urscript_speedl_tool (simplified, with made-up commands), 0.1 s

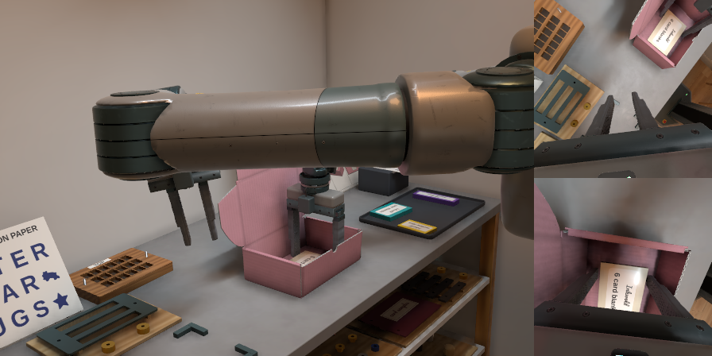R 89 629 1382, 0 100 0, 78 0 -63, 107. L -145 464 1141, 14 98 16, 98 -15 9, 40. Base. Camera 646, -1 30 95, 100 4 0

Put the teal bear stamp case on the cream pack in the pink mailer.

right: speedl(in_tool([-0.004, -0.007, -0.100, 0.00, 0.00, 0.00]), a=5)
right: rq_move(30)
left: speedl(in_tool([0.000, 0.000, 0.000, 0.00, 0.00, 0.00]), a=5)
left: rq_move(176)
set_base([0.000, 0.000, 0.00])
